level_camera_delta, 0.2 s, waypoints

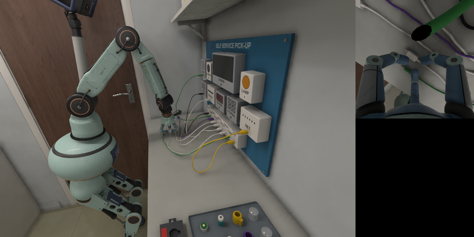R -102 519 954, -1 93 36, 2 36 -93, 27, tips 0 -22 133, 18 11 133, -19 11 133. Base. Camera 539, -4 42 91, 100 9 0

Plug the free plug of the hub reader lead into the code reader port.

R501499499t500500500i500500500m500500500 B500500500
